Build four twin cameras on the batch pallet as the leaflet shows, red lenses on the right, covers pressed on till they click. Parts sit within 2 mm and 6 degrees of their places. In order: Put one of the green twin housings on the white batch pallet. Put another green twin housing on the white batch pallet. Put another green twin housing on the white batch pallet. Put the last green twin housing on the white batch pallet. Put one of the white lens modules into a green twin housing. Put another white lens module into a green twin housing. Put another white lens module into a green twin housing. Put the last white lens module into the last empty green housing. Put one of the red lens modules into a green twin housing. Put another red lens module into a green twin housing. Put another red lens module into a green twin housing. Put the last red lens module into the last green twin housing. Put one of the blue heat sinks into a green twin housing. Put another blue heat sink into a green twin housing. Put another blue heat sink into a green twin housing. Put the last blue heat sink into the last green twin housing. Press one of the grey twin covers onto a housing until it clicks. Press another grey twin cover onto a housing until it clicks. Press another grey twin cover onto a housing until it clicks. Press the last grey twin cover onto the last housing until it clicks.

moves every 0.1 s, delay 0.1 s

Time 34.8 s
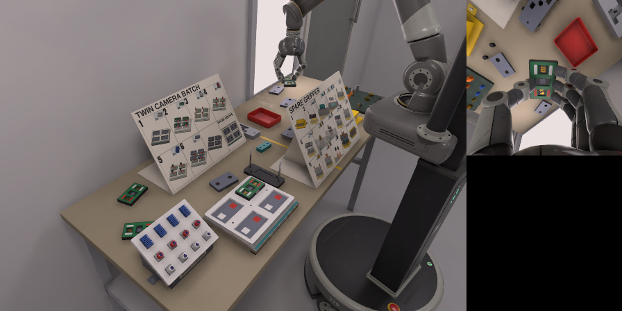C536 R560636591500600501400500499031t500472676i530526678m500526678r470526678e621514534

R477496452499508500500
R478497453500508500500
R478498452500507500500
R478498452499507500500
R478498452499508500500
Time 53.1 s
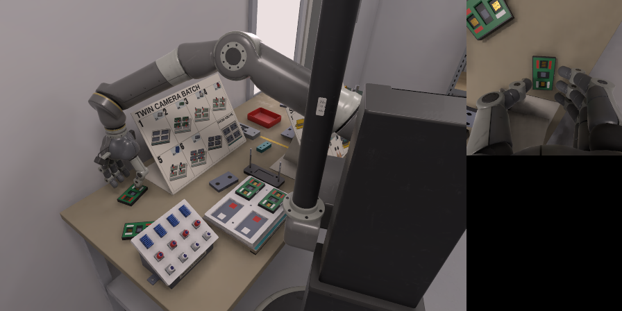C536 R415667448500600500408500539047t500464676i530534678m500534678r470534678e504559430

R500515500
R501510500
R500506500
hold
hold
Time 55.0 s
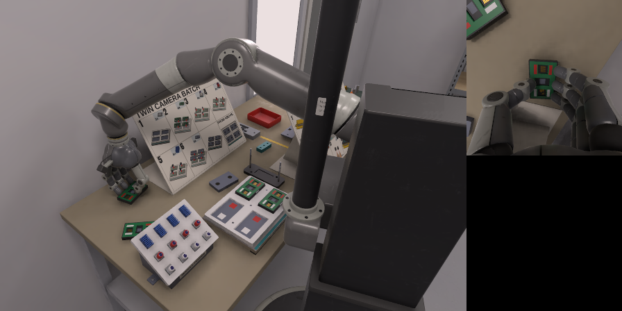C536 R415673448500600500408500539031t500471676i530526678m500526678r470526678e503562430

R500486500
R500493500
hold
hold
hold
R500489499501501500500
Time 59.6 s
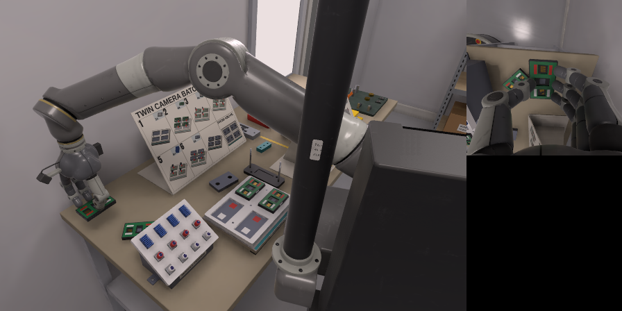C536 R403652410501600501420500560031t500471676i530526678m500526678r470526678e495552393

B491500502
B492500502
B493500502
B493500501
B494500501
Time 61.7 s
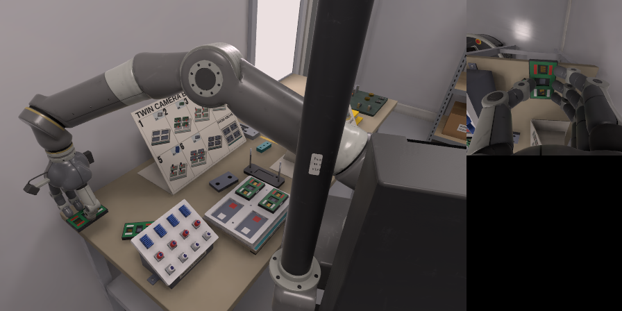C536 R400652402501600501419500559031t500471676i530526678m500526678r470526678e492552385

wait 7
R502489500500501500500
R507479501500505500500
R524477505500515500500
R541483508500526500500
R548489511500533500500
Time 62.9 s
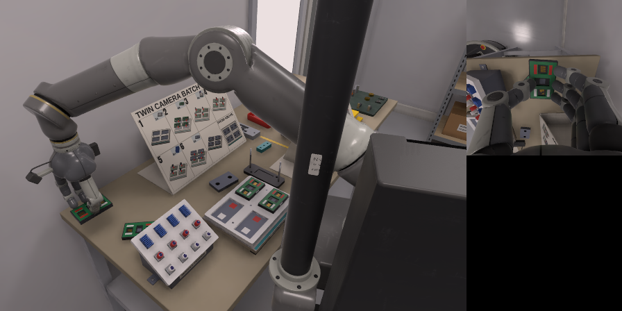C536 R407645403500600501430500571031t500471676i530526678m500526678r470526678e497545385

R546494510500536500500
R542497509500537500500
R540497508500537499500
R539497507500537499500
R536498507500537500500
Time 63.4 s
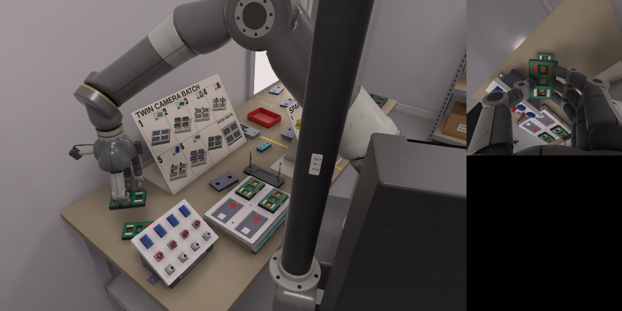C536 R431642408500600501492499600031t500471676i530526678m500526678r470526678e512526383

R535499507500538500500
R535498507500537500500
R534498507500537500500
R534498507499537499500
R534498507499537499500
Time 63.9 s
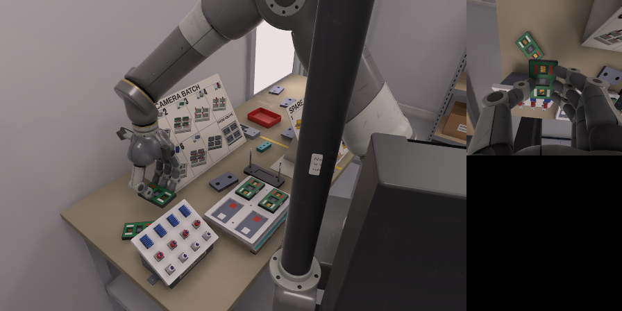C536 R450642412499600501560500580031t500471676i530526678m500526678r470526678e523516377

R534498507500537500500
R535498507500537500500
R536498507500537499500
R537499508500537499500
R538499508500537499500
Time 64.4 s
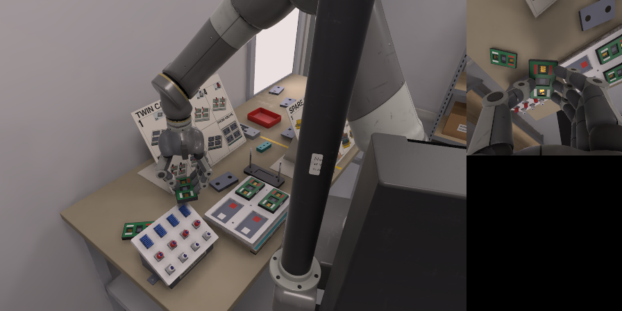C536 R470641417500600500598500521031t500471676i530526678m500526678r470526678e532510373

R541501508500537499500
R542506508500537500500
R541516509500535500500
R537527508500532499500
R525538505500523499500
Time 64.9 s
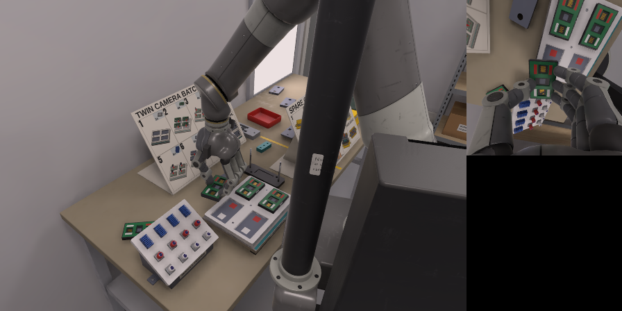C536 R490644421499600500591501459031t500471676i530526678m500526678r470526678e540506371

R512543503500512499500
R503537501500505500500
R501527500
R501513499
hold
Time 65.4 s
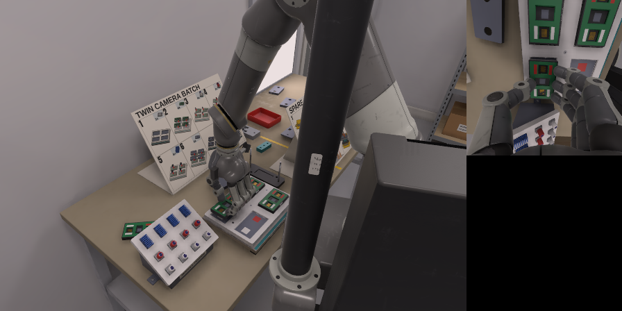C536 R497665422500600499579500438031t500471676i530526678m500526678r470526678e530513378

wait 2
R500500500
hold
R500500500
R500502500
R500505500
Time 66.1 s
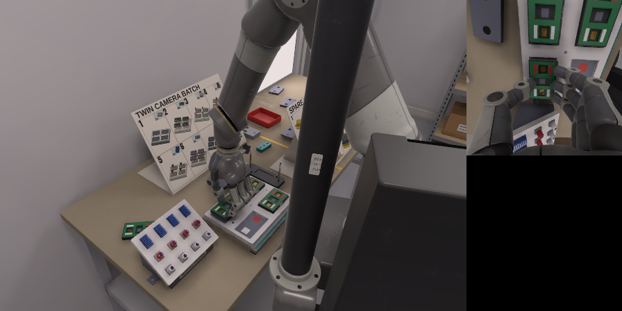C536 R497665422500600500579500439031t500471676i530526678m500526678r470526678e529513379

R500506501
R500505501
R500504500501499500500
R500503499
R500502499500500500500
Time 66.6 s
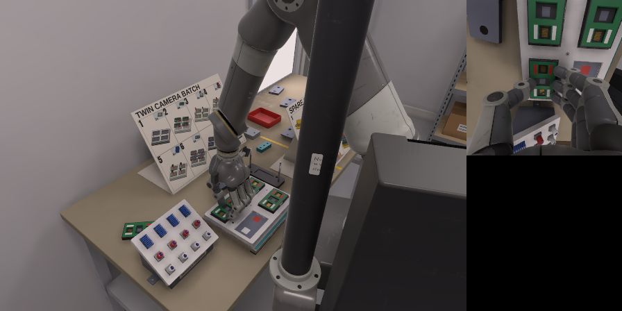C536 R497668423500600500579500439031t500472676i530526678m500526678r470526678e527515380

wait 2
Rt500507498i500497499m500496499r500497499
R500500500t500501499i500501500m500501500r500501500
Rt500495500i500506500m500506500r500506500
Rt500492500i500508500m500508500r500508500
hold
Rt500495500
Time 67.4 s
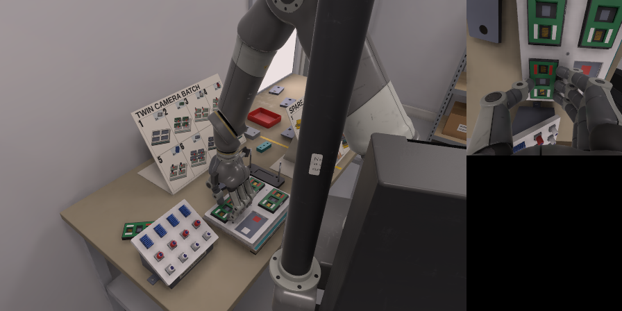C536 R497668423500600500579500439041t500467676i530531678m500531678r470531678e527515380

R500498500
R500488500
R499475499500499500500
R492463498500491500500
R482458496500481500500
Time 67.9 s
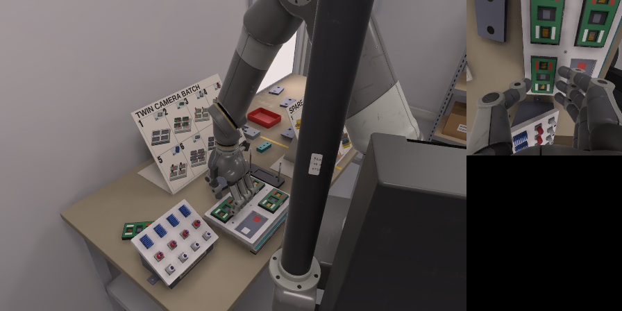C536 R496660422500600500581500441046t500464676i530534678m500534678r470534678e530512377

R471466495500472499500
R462477493500465499500
R458487492500461499500
R461492492500461500500
R464494493499461500500
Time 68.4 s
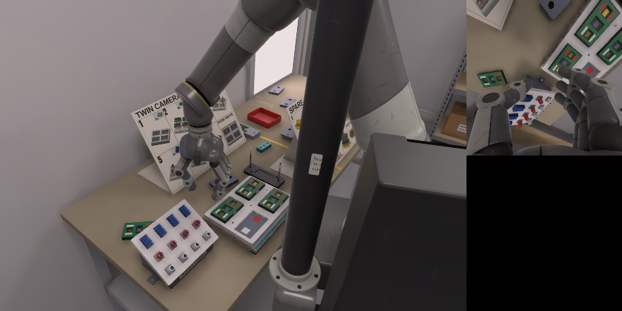C536 R478646419501600501600499498047t500464676i530534678m500534678r470534678e534509373

R465495494499461500500
R464497493500462501500
R465497493500462501500
R466496493500461500500
R465496493500462500500
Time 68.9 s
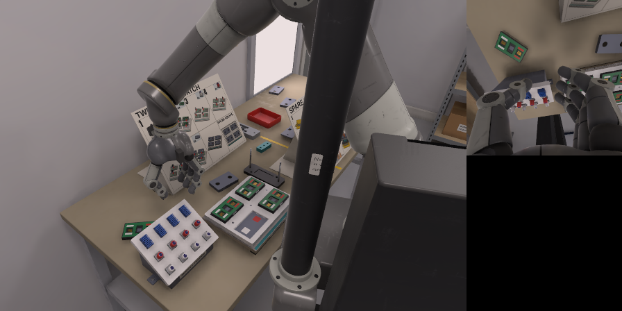C536 R458644415501600500575499566047t500464676i530534678m500534678r470534678e527513377

R463498493500462501500
R461501492500462501500
R459509492499462500500
R460518492499464500500
R471532495500473501500
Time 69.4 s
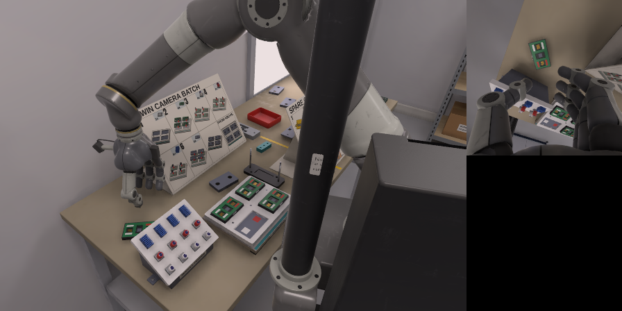C536 R437646410501600500511500599047t500464676i530534678m500534678r470534678e517522382

R484542497500483501500
R495539499500492501500
R499529500
R501515500
hold
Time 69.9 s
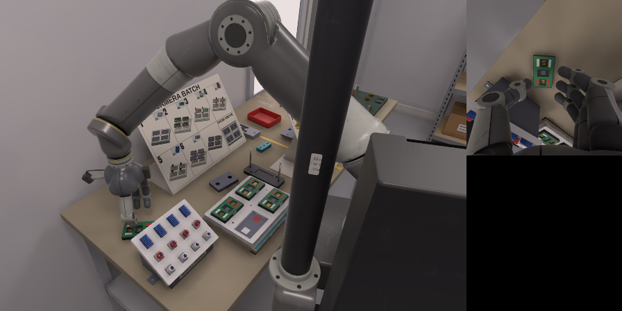C536 R431664409501600500488500599047t500464676i530534678m500534678r470534678e506534388

R501500500
hold
hold
hold
R500511500
R500521500
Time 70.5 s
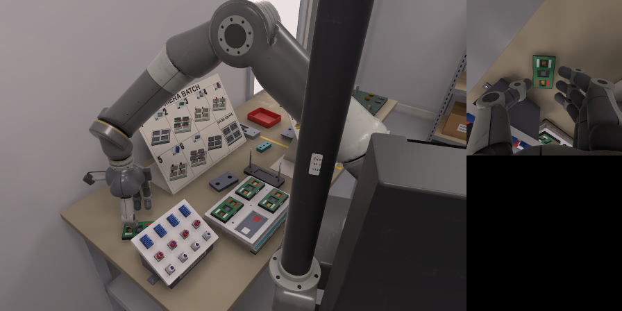C536 R431664409500600500489500599047t500464676i530534678m500534678r470534678e506535388

R500523500500501500500
R500517500
R501512499
R500509500
hold
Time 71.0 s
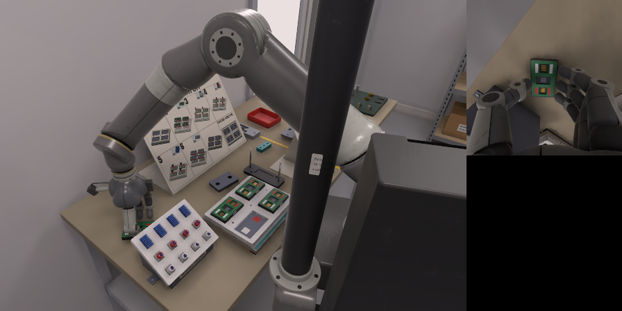C536 R431674409500600500490500599047t500464676i530534678m500534678r470534678e502540389

hold
hold
hold
hold
Rt500508500i500492500m500491500r500492500
Rt500512500i500488500m500488500r500488500
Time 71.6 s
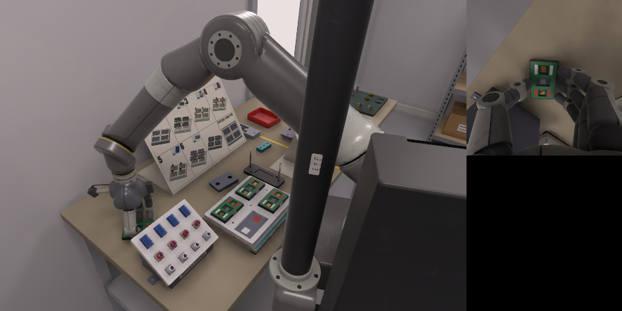C536 R430675409500600500490500599047t500464676i530534678m500534678r470534678e502541389

Rt500502500i500499500m500499500r500499500
Rt500504499i500498499m500498499r500498499
Rt500508498i500497499m500496499r500496499
Rt500511498i500493499m500493499r500493499
Rt500509498m500494499
hold
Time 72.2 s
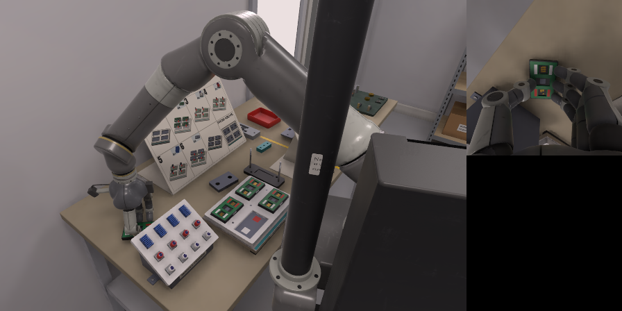C536 R430675409500600500490500599031t500472676i530526678m500526678r470526678e502540389

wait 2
R500496500
R500490500
R500485500
R501483500
R500486500
R500493500
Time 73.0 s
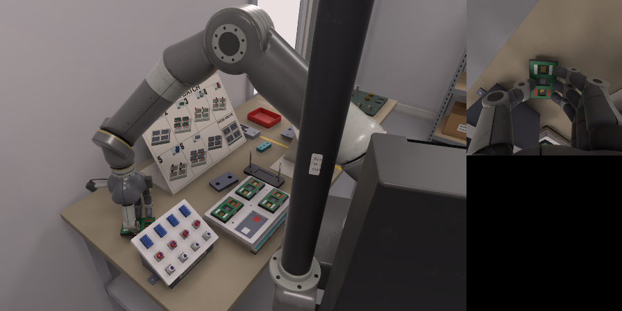C536 R430671409500600500490500599031t500472676i530526678m500526678r470526678e504537388

hold
hold
R500490500
R499479501
R494470508500498500500
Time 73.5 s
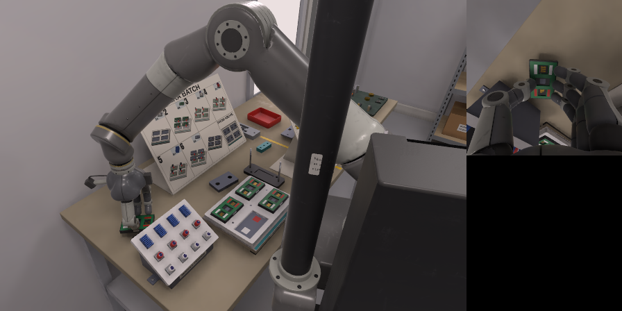C536 R430667409500600500490500599031t500472676i530526678m500526678r470526678e505536388

R488469517500495500500
R481476527500494500500
R479487531500494500500
R481494528500495500500
R486496520500497500500
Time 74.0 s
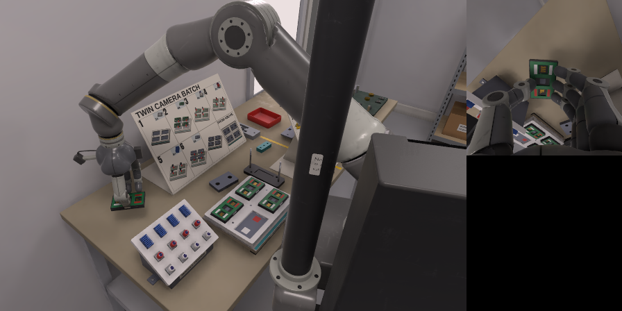C536 R424654418500600500483500598031t500472676i530526678m500526678r470526678e505537391

R493497510
R498499504
hold
hold
hold
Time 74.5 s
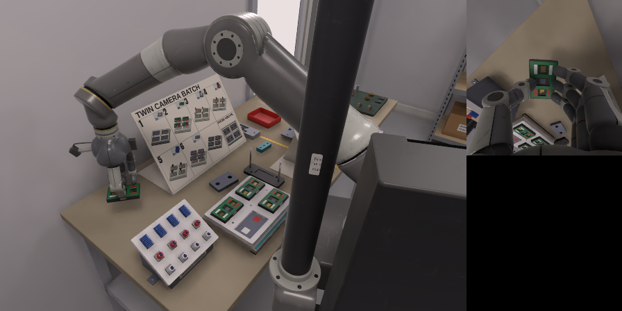C536 R419652425500600500479500598031t500472676i530526678m500526678r470526678e503542394

B500500501
B500500505
B500500507
hold
hold
hold
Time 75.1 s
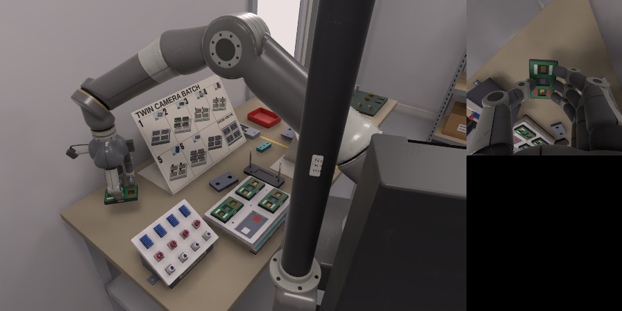C536 R418652423500600500478500597031t500472676i530526678m500526678r470526678e502542393

hold
hold
hold
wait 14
R511496498500498500500
R524492497500495500500
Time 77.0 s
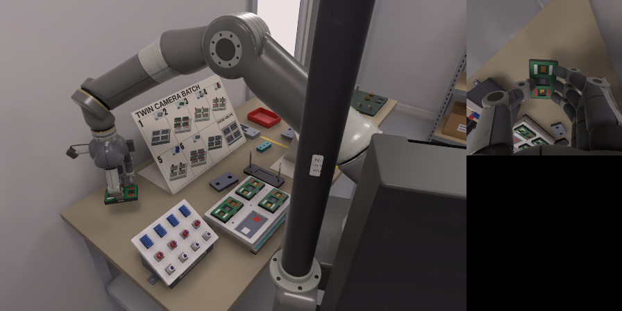C536 R418652423500600500477500597031t500472676i530526678m500526678r470526678e502542393

R537487496500493500500
R545485494500491500500
R549485493500491500500
R550485493499491499500
R550486494499490499500
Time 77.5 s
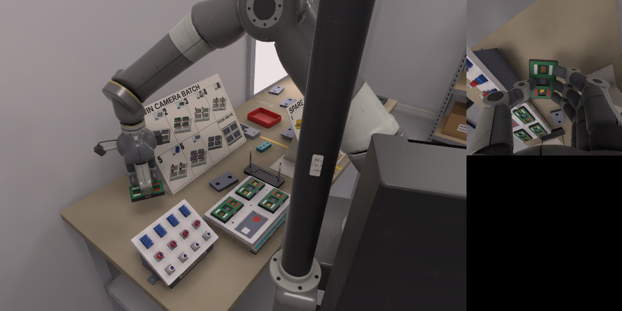C536 R438646421499600501465499594031t500472676i530526678m500526678r470526678e518525391

R547489494499491499500
R544492493500492499500
R542495493500492499500
R542497493499492499500
R542499494499492499500
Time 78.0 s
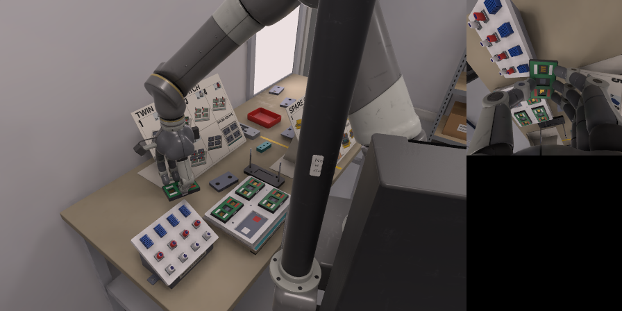C536 R466641417499600501448499585031t500472676i530526678m500526678r470526678e536512385

R543502494500492499500
R544505492500492499500
R547509491499491499500
R549513492499490499500
R548518492500490499500
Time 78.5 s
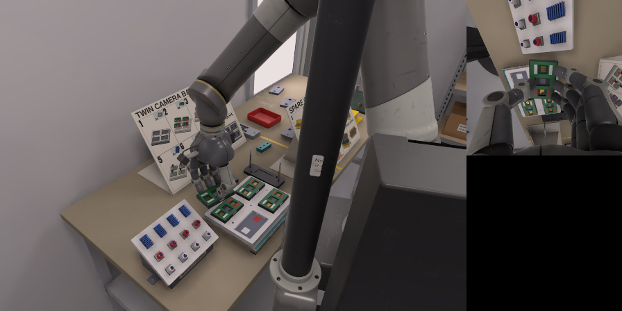C536 R488643414499600500436499577031t500472676i530526678m500526678r470526678e550505379

R545524492500491499500
R538531493500491499500
R530535495500492500500
R519531497500494500500
R511524498500496499500
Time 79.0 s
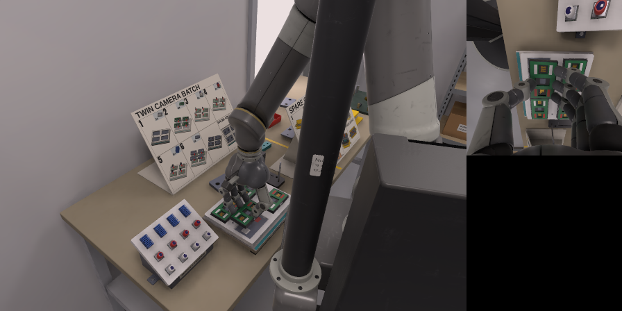C536 R511660410500600500423500563031t500472676i530526678m500526678r470526678e553505381

R505513499
hold
hold
hold
hold
